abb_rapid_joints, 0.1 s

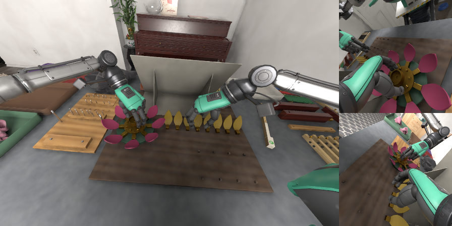R joints 70 93 -55 132 111 -58 -31, 384 -225 116, 0 0 -100, 40 91 0, 33, tips 15 23 125, 24 71 126, 6 71 125, -10 40 66, -21 40 59. L joints 102 17 -94 66 129 -90 -96, 502 2 78, 0 0 -100, 80 60 0, 56, tips 15 -11 124, 23 -82 125, 7 -82 125, -9 -39 64, -22 -40 56. Torso joints 182. Base. Camera 173 -27 429, 66 -25 -70, -29 -95 6
T_ROB_R: MoveAbsJ [70.0,93.0,-55.3,132.3,111.3,-58.4,-31.4], vmax, fine, tool0;
T_ROB_R: g_MoveTo 33.2;
T_ROB_R: Set_thumb [15.0,22.7,124.9];
T_ROB_R: Set_index [24.2,71.2,125.6];
T_ROB_R: Set_middle [5.9,70.7,124.9];
T_ROB_R: Set_ring [-9.9,40.1,65.9];
T_ROB_R: Set_little [-21.4,39.5,59.1];
T_ROB_L: MoveAbsJ [101.9,17.3,-94.0,66.2,128.6,-89.6,-95.6], vmax, fine, tool0;
T_ROB_L: g_MoveTo 55.9;
T_ROB_L: Set_thumb [15.0,-11.2,124.2];
T_ROB_L: Set_index [23.5,-82.0,125.3];
T_ROB_L: Set_middle [6.5,-82.3,125.4];
T_ROB_L: Set_ring [-9.5,-39.4,63.6];
T_ROB_L: Set_little [-21.9,-39.7,56.5];
Set_torso [182.1];
Set_base [0.0,0.0,0.0];

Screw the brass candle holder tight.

T_ROB_R: MoveAbsJ [70.0,93.0,-55.3,132.4,111.2,-58.5,-31.3], vmax, fine, tool0;
T_ROB_R: g_MoveTo 33.3;
T_ROB_R: Set_thumb [14.9,22.0,124.8];
T_ROB_R: Set_index [24.1,71.2,125.6];
T_ROB_R: Set_ring [-9.9,40.1,65.4];
T_ROB_R: Set_little [-21.2,39.5,59.1];
T_ROB_L: MoveAbsJ [101.8,19.6,-93.6,69.1,128.3,-86.1,-90.6], vmax, fine, tool0;
T_ROB_L: g_MoveTo 56.1;
T_ROB_L: Set_thumb [15.2,-10.8,124.3];
T_ROB_L: Set_index [23.4,-81.9,125.4];
T_ROB_L: Set_middle [6.5,-83.0,125.3];
T_ROB_L: Set_ring [-10.5,-40.4,65.6];
T_ROB_L: Set_little [-20.9,-38.7,59.5];
Set_base [-0.2,0.0,0.0];
